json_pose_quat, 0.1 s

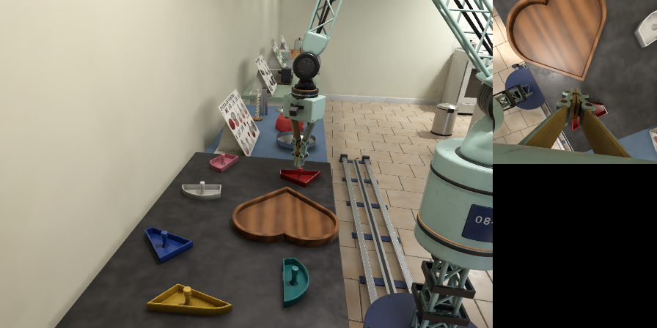R -38 -577 140, -2 0 -100, -51 -86 1, 0. Base. Camera 1123 -543 646, -89 -18 -42, -20 98 1
{"arm": {"position": [-0.038, -0.577, 0.140], "rotation": [0.001, 0.964, -0.265, -0.008], "gripper": 0.000}, "base": [0.000, 0.000, 0.000]}

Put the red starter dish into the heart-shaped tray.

{"arm": {"position": [-0.041, -0.577, 0.140], "gripper": 0.040}}
